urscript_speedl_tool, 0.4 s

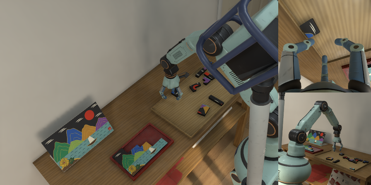R 29 1159 1049, 0 100 0, -22 0 -98, 63, tips 0 -39 146, 34 20 147, -34 19 147. Base. Camera 1221, -10 73 68, 99 13 0

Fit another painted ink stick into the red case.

speedl(in_tool([0.061, -0.105, 0.034, -0.01, -0.01, 0.13]), a=5)
rq_move(143)
set_thumb([0.000, 0.000, 0.000])
set_index([0.000, 0.000, 0.000])
set_middle([0.000, 0.000, 0.000])
set_base([0.000, 0.000, 0.000])
